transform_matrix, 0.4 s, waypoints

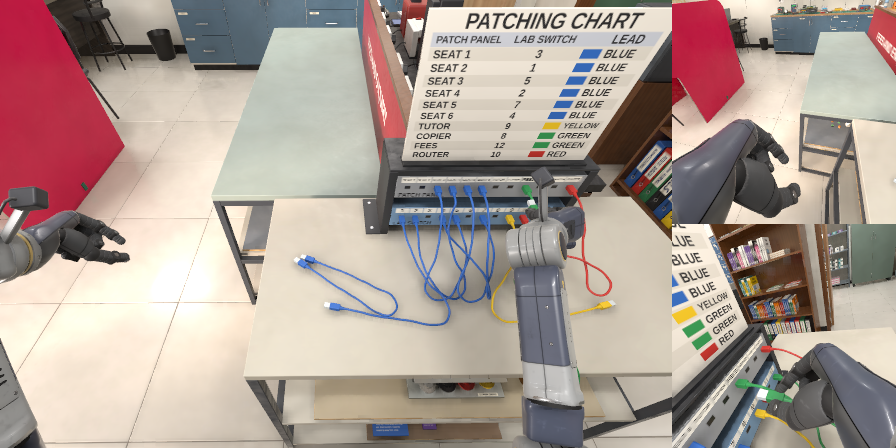R 587 -420 1017, 80 -6 -59, 0 -100 10, 2, tips 17 35 125, 16 58 126, 6 45 63, -10 43 56, -22 42 51. L 457 370 1063, 28 -45 -85, -85 -53 0, 15, tips 15 -26 124, 15 -68 126, 6 -43 74, -10 -40 66, -21 -39 60. Base. Head 0 47. Camera 113 0 1493, 68 0 -73, 0 -100 0
right matrix: 0.596 0.001 0.803 0.587 0.079 -0.995 -0.058 -0.420 0.799 0.098 -0.593 1.017; gripper: 0.002; thumb: 0.017 0.035 0.125; index: 0.016 0.058 0.126; middle: 0.006 0.045 0.063; ring: -0.010 0.043 0.056; little: -0.022 0.042 0.051
left matrix: 0.454 -0.845 0.283 0.457 -0.716 -0.534 -0.450 0.370 0.531 0.002 -0.847 1.063; gripper: 0.015; thumb: 0.015 -0.026 0.124; index: 0.015 -0.068 0.126; middle: 0.006 -0.043 0.074; ring: -0.010 -0.040 0.066; little: -0.021 -0.039 0.060
base: 0.000 0.000 0.000
head: -0.001 0.820

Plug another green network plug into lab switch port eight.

right matrix: 0.686 0.003 0.728 0.616 0.074 -0.995 -0.066 -0.414 0.724 0.099 -0.683 0.951; gripper: 0.000; thumb: 0.018 0.051 0.120; index: 0.018 0.042 0.120; ring: -0.011 0.043 0.055; little: -0.021 0.041 0.051
left matrix: 0.453 -0.845 0.283 0.457 -0.716 -0.534 -0.450 0.369 0.531 0.002 -0.847 1.063; thumb: 0.015 -0.025 0.124; middle: 0.006 -0.043 0.075
head: -0.004 0.819
